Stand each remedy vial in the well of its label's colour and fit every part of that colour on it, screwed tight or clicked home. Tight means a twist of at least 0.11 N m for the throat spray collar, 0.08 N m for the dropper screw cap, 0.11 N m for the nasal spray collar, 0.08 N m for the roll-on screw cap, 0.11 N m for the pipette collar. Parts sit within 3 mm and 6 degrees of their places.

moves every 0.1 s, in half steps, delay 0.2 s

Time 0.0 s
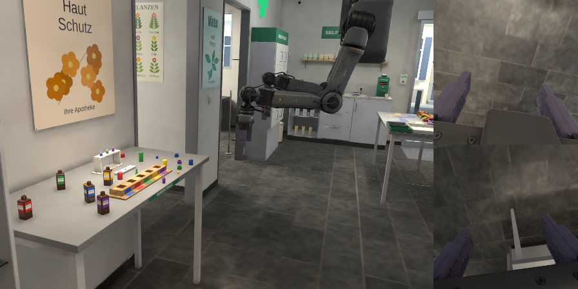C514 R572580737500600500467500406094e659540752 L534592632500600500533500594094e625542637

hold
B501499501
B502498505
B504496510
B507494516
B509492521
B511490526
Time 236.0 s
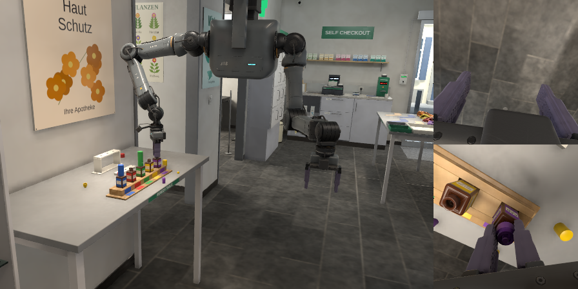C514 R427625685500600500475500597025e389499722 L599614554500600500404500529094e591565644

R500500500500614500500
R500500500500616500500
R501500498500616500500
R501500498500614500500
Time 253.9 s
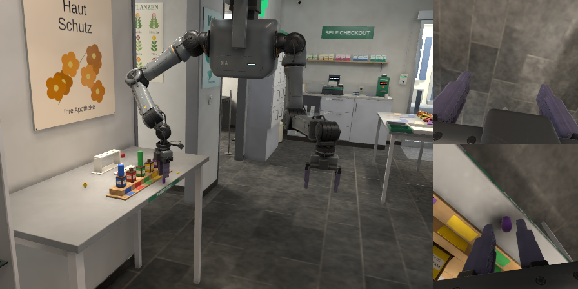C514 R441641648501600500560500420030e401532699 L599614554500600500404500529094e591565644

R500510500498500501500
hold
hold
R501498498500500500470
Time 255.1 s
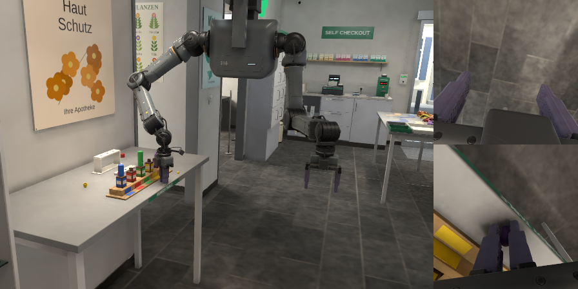C514 R441647648500600500560500420014e403534699 L599614554500600500404500529094e591565644

hold
R497492503
R495480511500498500500
R491466524500492500500
R486454540500488500500
R478444554502480501500e463442535
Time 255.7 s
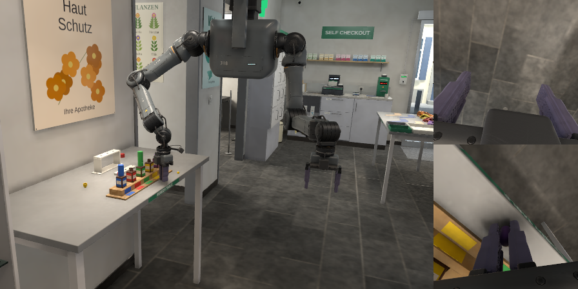C514 R440643651500600499562500422014e400531701 L599614554500600500404500529094e591565644

R473438563502472501500e461430541
R473434565501468498500e465422548
R474436569501468498500
R474436569500470500500
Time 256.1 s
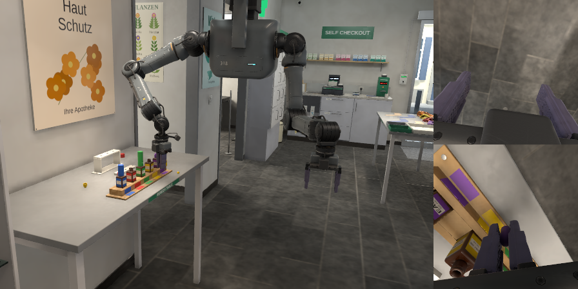C514 R436631662500600500574500433014e394521708 L599614554500600500404500529094e591565644

R475436566500470500500
R475444559500472500500
R478458554500478500500
R484482541501486498500
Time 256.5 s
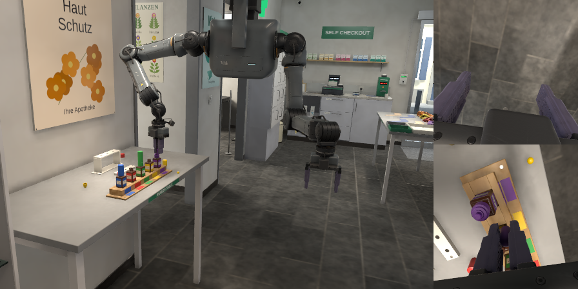C514 R429615679500600500589500454014e389497722 L599615554500600500404500529094e591565644

R490504526500492500500
R494518513
R499520504
R500514500
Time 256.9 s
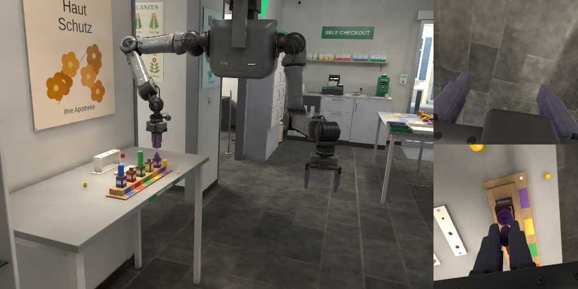C514 R427614685500600500592500461014e388491725 L599614554500600500404500529094e591565644

hold
R500500500
hold
hold
hold
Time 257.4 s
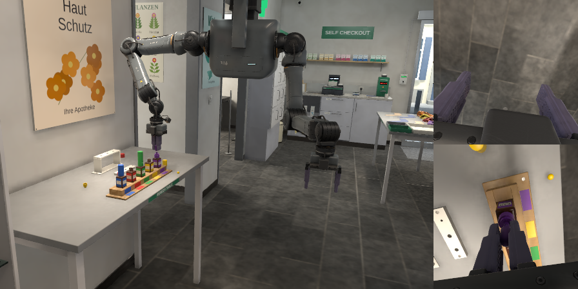C514 R427616685500600500592500461014e389493724 L599614554500600500404500529094e591565644

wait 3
R500502500
R500504500
R502508501
R502510501
R500514500
R498516499
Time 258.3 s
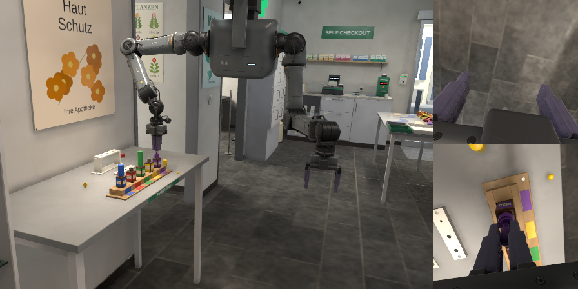C514 R427618685500600500592500461014e389494724 L599614554500600500404500529094e591565644

R500516500
R500514500
hold
hold
